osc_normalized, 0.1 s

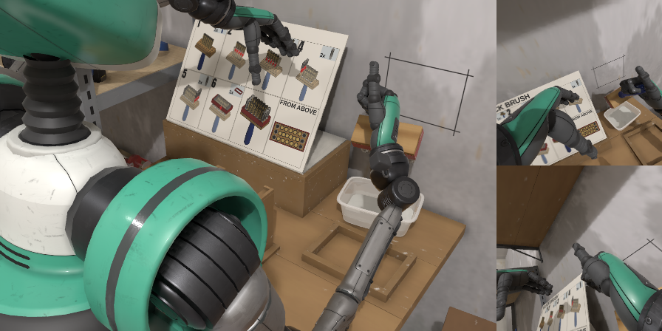R 580 -94 322, 16 97 20, 68 -26 69, 0, tips 65 95 80, 22 44 66, 5 43 68, -11 41 68, -28 43 70. L 529 35 357, 18 -35 -92, -98 1 -20, 96, tips 15 12 123, 21 -104 125, 4 -106 126, -12 -107 122, -28 -105 102. Base. Camera -203 -494 692, 66 54 -53, 63 -78 -1

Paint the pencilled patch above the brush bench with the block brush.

[-0.031, 0.003, -0.015, 0.004, -0.100, -0.001, 1.00, 0.000, 0.000, 0.000, 0.000, 0.000, 0.000, 0.000, 0.000, 0.000, 0.000, 0.000, 0.000, 0.000, 0.000, 0.000, 0.000, 0.000, 0.000, 0.000, 0.000, 0.000, -1.00, 0.000, 0.000, 0.000, 0.000, 0.000, 0.000, 0.000, 0.000, 0.000, 0.000, 0.000, 0.000, 0.000, 0.000, 0.000, 0.000, 0.000, 0.000]
